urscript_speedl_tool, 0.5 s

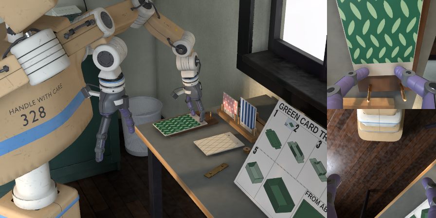R -132 702 1167, 0 100 0, 47 0 88, 126, tips 0 -74 146, 0 74 147. L 107 984 1816, 16 98 8, -47 0 88, 39, tips 0 28 146, 0 -27 146. Base. Camera 1015, -1 46 89, 100 2 0

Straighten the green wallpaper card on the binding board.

speedl(in_tool([0.000, 0.000, 0.000, 0.00, 0.00, 0.00]), a=5) # right
rq_move(0) # right
set_thumb([0.000, 0.000, 0.000]) # right
set_index([0.000, 0.000, 0.000]) # right
speedl(in_tool([0.066, 0.005, -0.012, 0.00, 0.00, 0.00]), a=5) # left
rq_move(176) # left
set_thumb([0.000, -0.001, 0.002]) # left
set_index([0.000, 0.000, 0.000]) # left
set_base([0.000, 0.000, 0.000])
